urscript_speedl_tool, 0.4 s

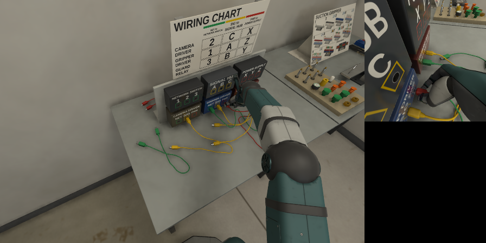R 232 643 597, -56 75 34, 83 47 31, 2, tips 13 36 125, 16 59 126, 6 45 62. Base. Head 63 53. Camera 692, 0 80 61, 100 0 0

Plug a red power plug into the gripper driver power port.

speedl(in_tool([-0.001, -0.001, 0.001, 0.00, 0.00, 0.00]), a=5)
rq_move(255)
set_thumb([0.000, 0.000, 0.000])
set_index([0.002, 0.002, 0.002])
set_middle([0.000, 0.000, 0.000])
set_base([0.000, 0.000, 0.000])
set_head([0.00, 0.00])
